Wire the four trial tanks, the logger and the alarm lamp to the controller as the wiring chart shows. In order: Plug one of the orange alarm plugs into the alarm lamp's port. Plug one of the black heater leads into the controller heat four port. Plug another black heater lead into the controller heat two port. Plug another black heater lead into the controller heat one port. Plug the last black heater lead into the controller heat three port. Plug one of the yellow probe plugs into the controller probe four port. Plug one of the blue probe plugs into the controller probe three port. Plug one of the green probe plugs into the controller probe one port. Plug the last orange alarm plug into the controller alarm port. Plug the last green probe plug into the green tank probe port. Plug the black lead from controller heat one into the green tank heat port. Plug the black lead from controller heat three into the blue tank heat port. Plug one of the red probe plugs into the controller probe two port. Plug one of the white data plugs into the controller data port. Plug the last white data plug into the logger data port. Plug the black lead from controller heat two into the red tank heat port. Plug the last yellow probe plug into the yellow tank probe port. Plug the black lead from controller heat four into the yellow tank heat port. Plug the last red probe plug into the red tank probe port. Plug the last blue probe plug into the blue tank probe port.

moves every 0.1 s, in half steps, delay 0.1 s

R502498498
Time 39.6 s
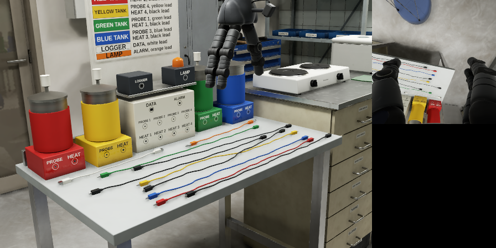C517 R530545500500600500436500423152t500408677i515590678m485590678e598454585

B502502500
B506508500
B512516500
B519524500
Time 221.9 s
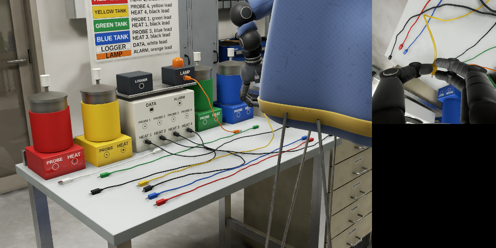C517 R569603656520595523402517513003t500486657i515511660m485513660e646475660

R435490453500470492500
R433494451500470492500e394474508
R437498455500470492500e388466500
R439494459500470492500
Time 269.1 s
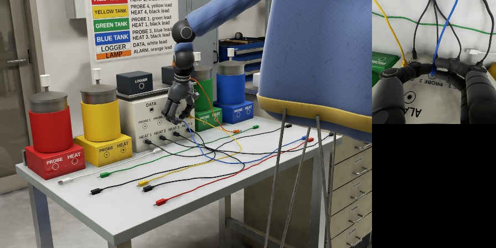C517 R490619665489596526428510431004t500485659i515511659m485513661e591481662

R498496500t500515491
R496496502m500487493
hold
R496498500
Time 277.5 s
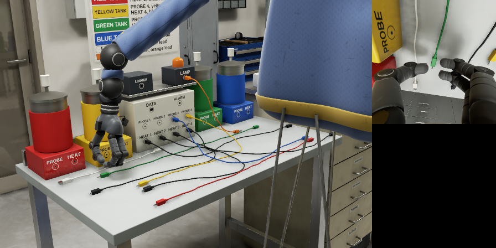C517 R430634589487598488575502434022t500477659i515522660m485522660e526488631

R500502498
R500508498
R502514498
R502516498500502500500
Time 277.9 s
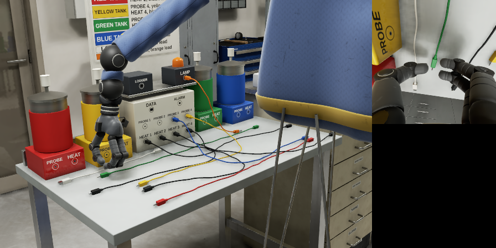C517 R429636589487598488575502434022t500477659i515522660m485522660e526489631

R502518496
R502518496502502500500
R502516498
R502514498
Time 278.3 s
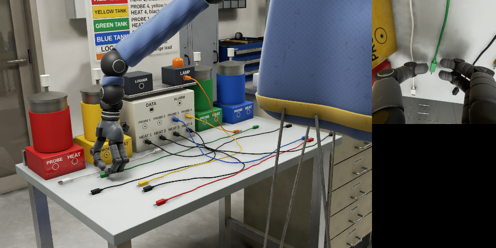C517 R430640589487599489575502433022t500477659i515522660m485522660e525492630

R502512498
R500508496
R500504496
R500502496
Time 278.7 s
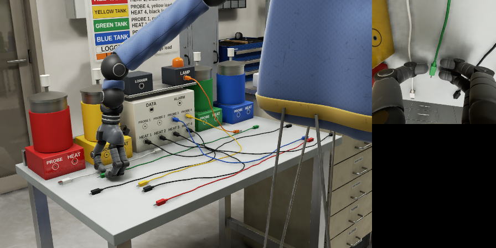C517 R430643589487599489574502433022t500477659i515522660m485522660e525494629

hold
Ri500500501
hold
Ri500501501
Rt500505500i500497501m500496500
Ri500496501m500495500
Rt500505500i500496501m500495500
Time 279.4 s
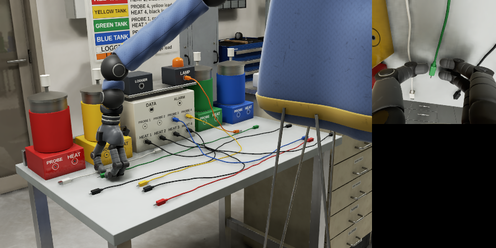C517 R430643589487599489574502433018t500479659i515520660m485520660e525495629

Rt500503500i500496500m500495500
Rt500503500i500495500m500495500
Rt500503500m500495500
Rt500501500i500496501m500499500
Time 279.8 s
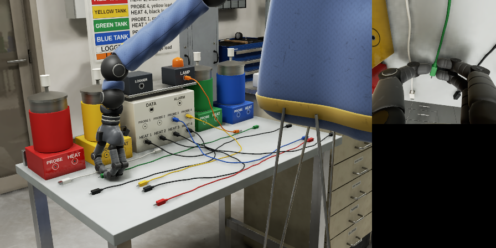C517 R430643589487599489574502433009t500483659i515515659m485514660e525495629

Rt500501499i500499500m500498499
Rt500504497i500497499m500496498
Rt500507496i500495497m500493497
Rt500507496
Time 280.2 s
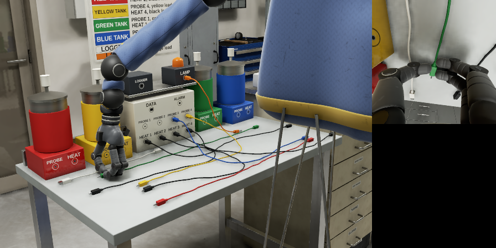C517 R430643589487599489574502433007t500484658i515513660m485513660e525495629

hold
Ri500495498
Rt500507497
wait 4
R502494498
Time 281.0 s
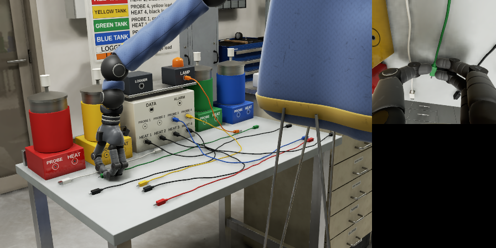C517 R430643589487599489574502433006t500484658i515513659m485513660e525495629

R502488498
R500480498
R500476498
R502470498500506500500
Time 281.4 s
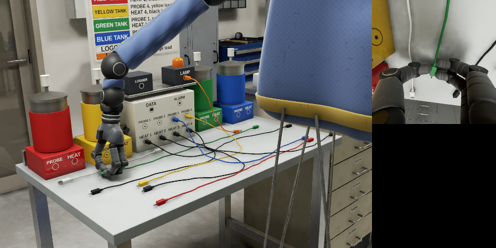C517 R430641589487599489574502433006t500484658i515513660m485513660e525493630

R506466498500516500500e512484512
R518460504500524500500
R532456507500530500500
R540456513500534502500
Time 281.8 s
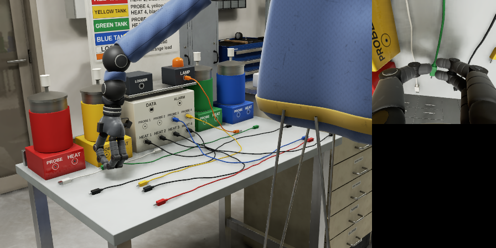C517 R432635589486599490567503426006t500484658i515513660m485513660e529489633

R542460517500534502500
R538466521498532500500
R534474519498534500500e534492523
R530478519500534500500
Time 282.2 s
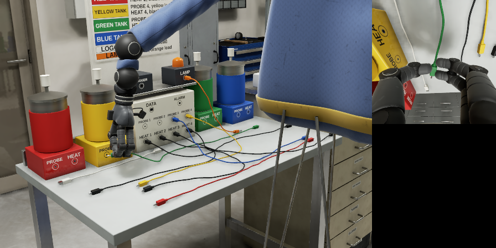C517 R440626594482598494546503411006t500484658i515513660m485513660e539486641

R528480519500534500500
R528482521500534500500
R528486521500534500500
R528486523500532500500
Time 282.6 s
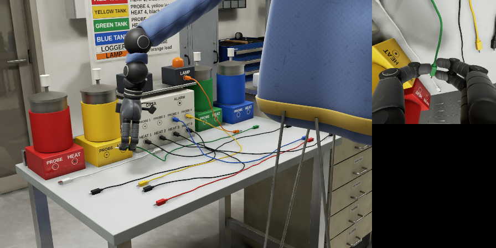C517 R447622599481598499522503402006t500484658i515513660m485513660e547485646

R529486525500532500500
R531488525500534500500
R528488523500534500500
R528488523500534500500e524498512
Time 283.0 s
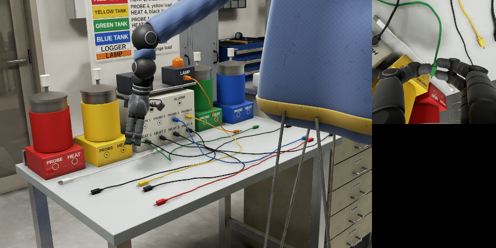C517 R453620605480598503497503400006t500484658i515513660m485513660e554486649

R531490527502534500500
R531492527502534500500
R533494527500534500500
R533494535500534500500
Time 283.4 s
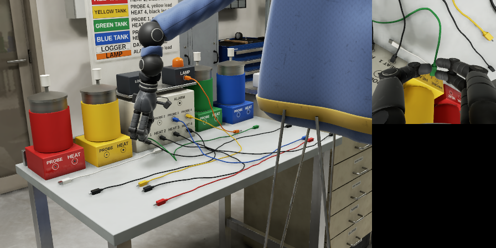C517 R459618611481598508471503404006t500484658i515513660m485513660e560485652

R531494543500534500500
R529494551500534500500e530500511
R525494556502534500500
R519494554502534502500
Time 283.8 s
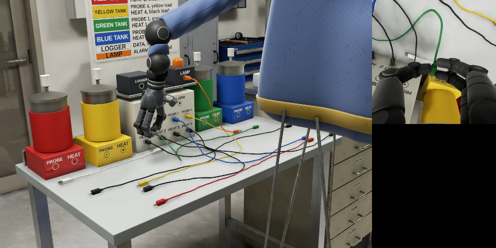C517 R466618621484598512448502415006t500484658i515513660m485513660e567486655

R511496544500530502500
R503498538500520500500
R497500534
R495504526502502500500
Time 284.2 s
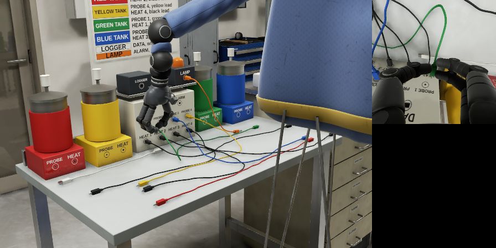C517 R469617632486598515431501428006t500484658i515513660m485513660e571487656

R494506520
R494504512
R494500506
R498498502
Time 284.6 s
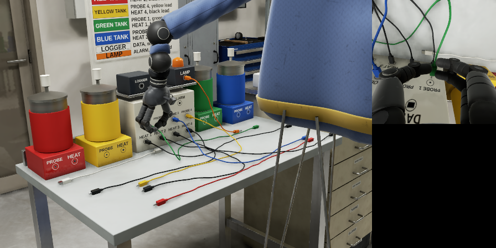C517 R468619637486598516430502428006t500484658i515513660m485513660e571488656

R500498498
Re496498498
hold
hold
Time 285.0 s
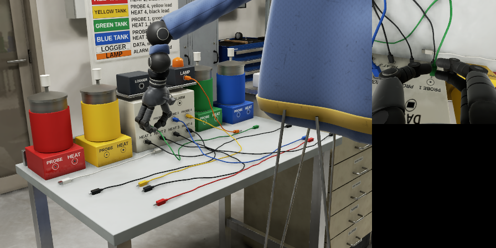C517 R467619638486598516430502428006t500484658i515513660m485513660e571487656

hold
hold
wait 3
R500498500
R498498502498500498500
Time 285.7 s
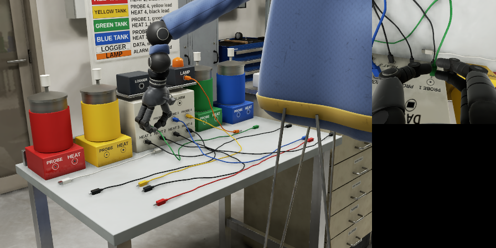C517 R467619638486598516430502428006t500484658i515513660m485513660e571487656

R494498504498498498500
R492498506498498498500
R494498510498498498500
R494498508496498498500
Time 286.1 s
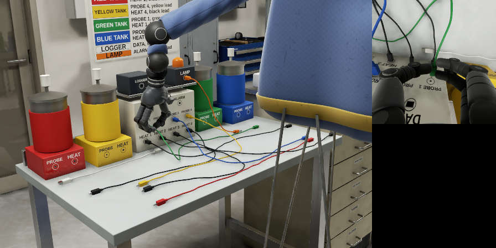C517 R466619639487598514431502427006t500484658i515513660m485513660e570487656

R494498506498498498500
R492498506
R494498504
R496496502
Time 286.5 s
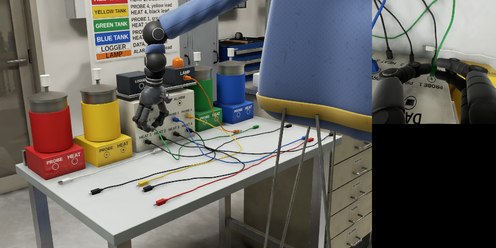C517 R464620641488598513432501427006t500484658i515513660m485513660e569487655

R496496502
R496496502
R498496502
R498496500500500500500
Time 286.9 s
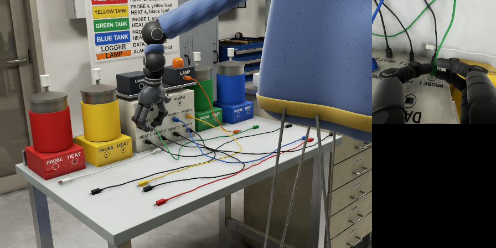C517 R464620642488598513432502427005t500485658i515512659m485513660e568487655

hold
hold
hold
Rt500511494i500492496m500490495
Rt500514492i500489495m500487494
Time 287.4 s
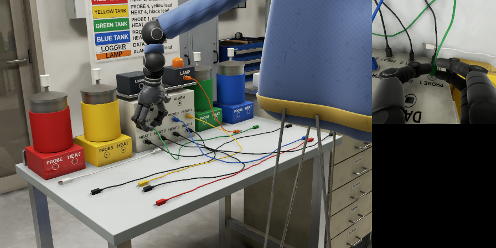C517 R463620643488598513432501427005t500485658i515512659m485513660e568487655

Rm500487493
R498496500t500514491
R496496502t500515491i500489494m500487493
R494498502
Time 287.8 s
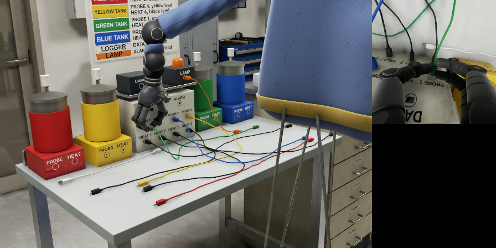C517 R463620643488598513432501427004t500485659i515511659m485513661e568487655

R494498502
hold
R494498502
R494498504
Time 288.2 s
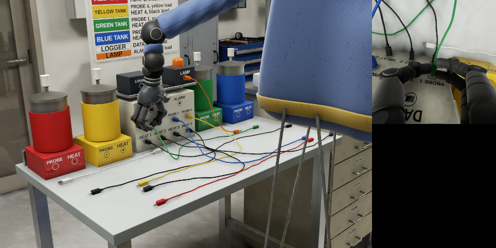C517 R463620643488598513432501427004t500485659i515511659m485513661e568487655

R494496504
R492496504
R492496506
hold
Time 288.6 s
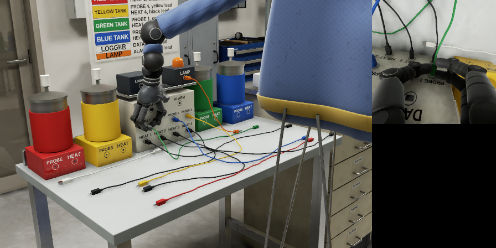C517 R462620644488598513432501427004t500485659i515511659m485513661e567488655

R494496504
hold
hold
R496498500t500512493i500492496m500489494
R498498500t500509495i500494497m500491496
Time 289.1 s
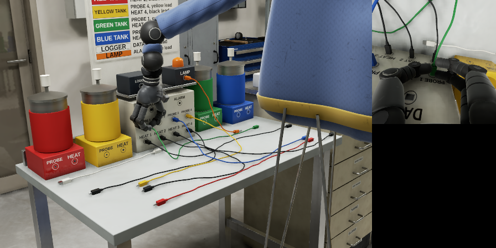C517 R462620645488598513432501427004t500485659i515511659m485513661e567488655

Rt500507496i500496498m500493497
R500498498t500506497m500494497
Rt500505498i500497499m500495498
Rt500504498
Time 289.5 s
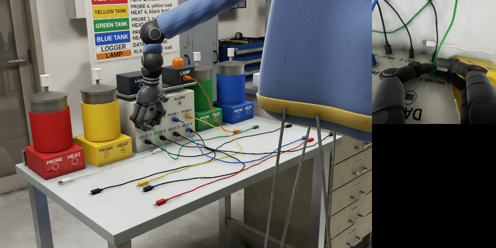C517 R462620644488598513432501427005t500485659i515512660m485513661e567488655

Ri500498499
Rm500496498
R502498498t500503498i500498499
hold
R504498496
hold
R504496496t500503499
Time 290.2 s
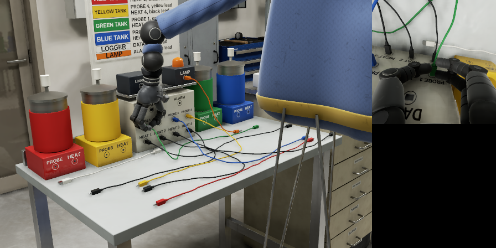C517 R462620644488598513432501427006t500484659i515512660m485513661e567488655

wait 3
Rt500502499i500499500m500497499
Rt500498499i500504500m500502499
Rt500494500i500508500m500507499
Rt500493500i500509500m500508499
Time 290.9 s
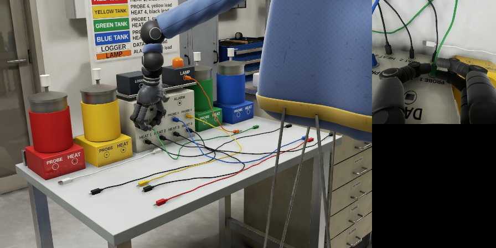C517 R462619644488598513432501427007t500484659i515513660m485514661e568487655

Rt500494500m500507500
R500498496t500497499
Rm500501500
hold
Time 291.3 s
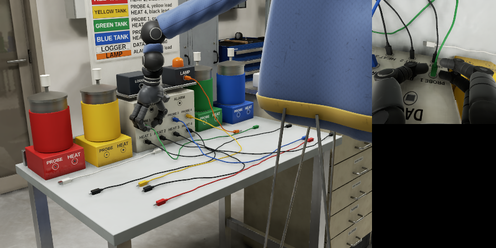C517 R462620644488598513432501427022t500477659i515521660m485522660e568488655

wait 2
R500494498
R502490496
R502484494
R504478490e498488500
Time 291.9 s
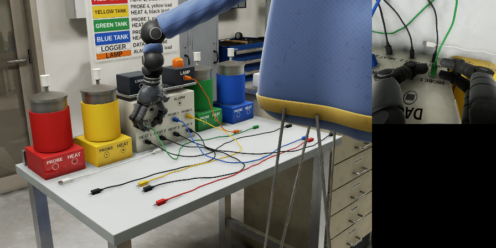C517 R462619644488598513432501427023t500476658i515522660m485522660e568487655

R508472486
R512468484
R524464480500504498500
R541460473498508498500
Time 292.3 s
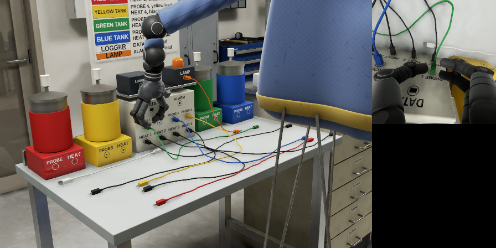C517 R464614642488598513432501427023t500476658i515522660m485522660e569484656

R563456471498512498500
R581454470500514500500e562478519
R589460474500514498500
R592472480500514498500
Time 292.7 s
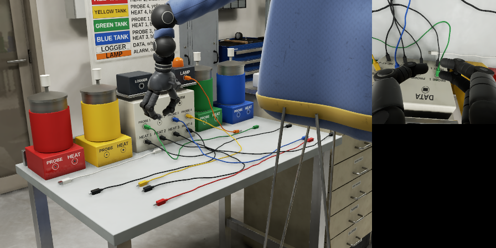C517 R477605636489598514426501432023t500476658i515522660m485522660e580479659

R586486490500518498500e564496515
R584494500500526496500
R582500508498530496500
R584502516498532496500
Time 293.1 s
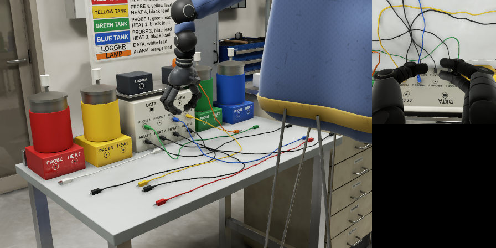C517 R496602635492598515417502444023t500476658i515522660m485522660e594477662

R590506522500532496500e570504509
R589506526500532498500
R589506530500532498500
R587506534500530498500
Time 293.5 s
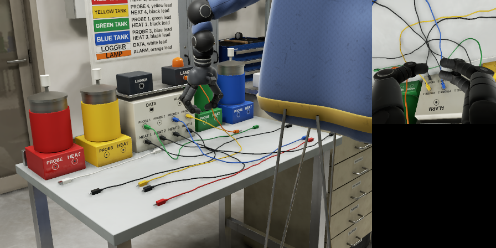C517 R515603640497599516406502465023t500476658i515522660m485522660e610478664

R581506538500530496500e570502499
R575508545500532496500
R567510551500532498500
R567512559500532498500e562506493
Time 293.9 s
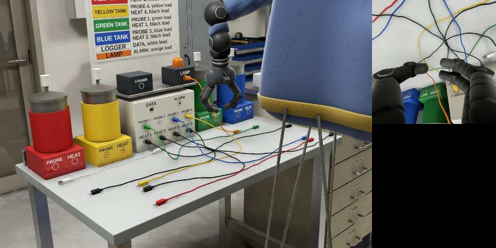C517 R533605649502599516401504488023t500476658i515522660m485522660e626479663

R567514569502532498500
R565518573502532498500
R563524573500532498500e546506493
R557526571500534498500
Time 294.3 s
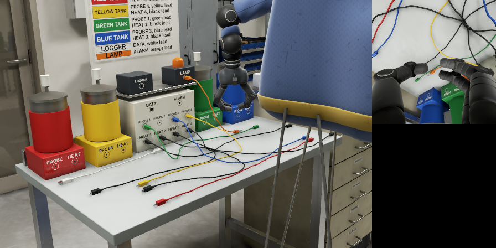C517 R548609664507599515401505512023t500476658i515522660m485522660e639480662

R543528565502534498500
R525528554502532498500
R501530548502528498500
R475530555502524498500
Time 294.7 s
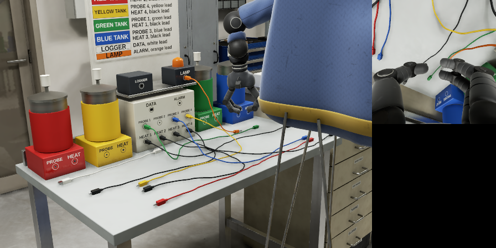C517 R557616678511599512407506536023t500476658i515522660m485522660e643482661

R459532557502520498500
R455532553502518500500e430518507
R467532537502516500500
R484532516502514500500
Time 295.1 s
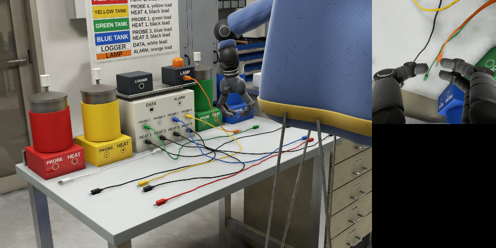C517 R550624690515598510414508551023t500476658i515522660m485522660e630486663

R498536500502510500500
R500530496502508502500
R500526496502506502500
R500518496
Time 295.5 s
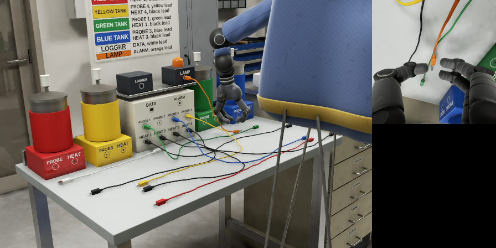C517 R548632693516598508419508558023t500476658i515522660m485522660e624490663

R500510496500502500500
hold
hold
hold
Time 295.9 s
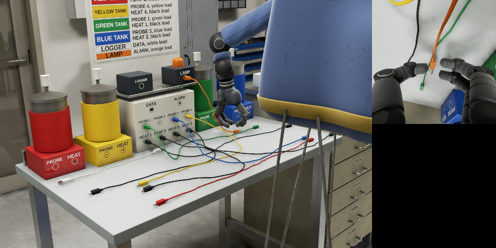C517 R548635692516598508420508560023t500476658i515522660m485522660e623492663

hold
R502498496500498502500
R502500496496496502500
R506502498494494504500
R506504498492494506500
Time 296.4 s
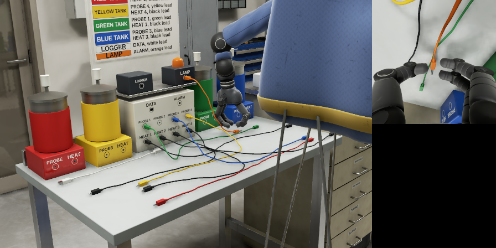C517 R548635692514599507419508558023t500476658i515522660m485522660e624492663

R506506498490492506500
R504506498490492506500
R504508498492492506500
R504508498492494506500
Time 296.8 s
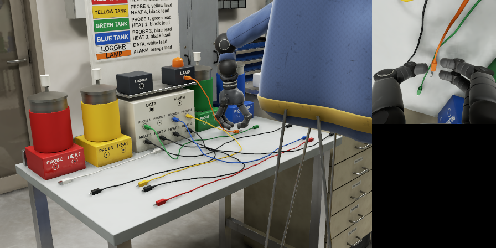C517 R549638692510599501416508553023t500476658i515522660m485522660e627493662

R502508498
R502508498e488504500
R500508496500498500500
R500504498
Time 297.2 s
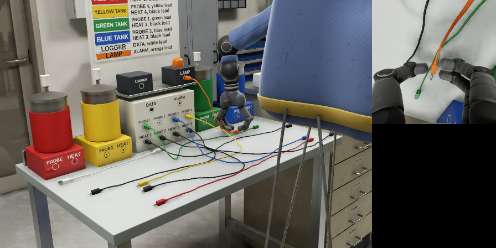C517 R550640692508600498414508551023t500476658i515522660m485522660e628494662

R502504496
R500500498
R500500498
hold
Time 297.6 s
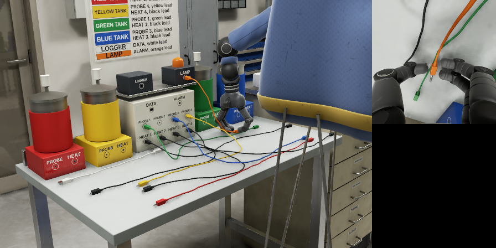C517 R550642692508600498414508550023t500476658i515522660m485522660e627494662

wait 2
Rt500506501i500495500m500495500
hold
Rt500505500i500495500m500495500
Rt500504500i500495500m500495500
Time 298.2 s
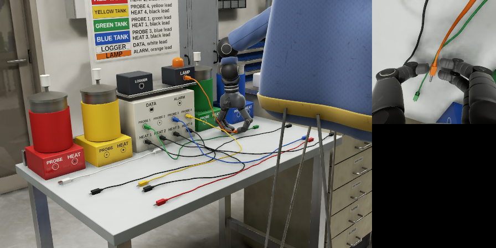C517 R550642692508600498414508550015t500480659i515518660m485519660e627494662

Ri500495500m500495500
Rt500503500i500495500m500495500
Rt500499500i500498500m500498500
Rt500502498i500497498m500497498
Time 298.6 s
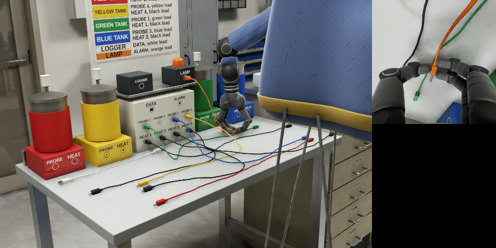C517 R550642692508600498414508550007t500484659i515514661m485514661e627494662

Rt500506496i500495497m500495497
Rt500508495i500494496m500493496
Rt500508496i500494497m500494497
hold
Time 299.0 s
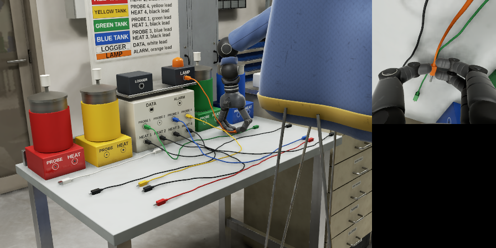C517 R550642692508600498414508550006t500484658i515512659m485513660e627494662

hold
hold
hold
hold
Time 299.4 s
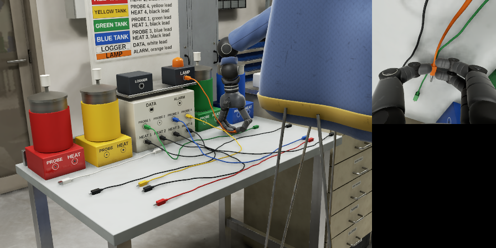C517 R550642692508600498414508550005t500484658i515511659m485513660e627494662

R500492496
R502488496
R502482496
R500478496
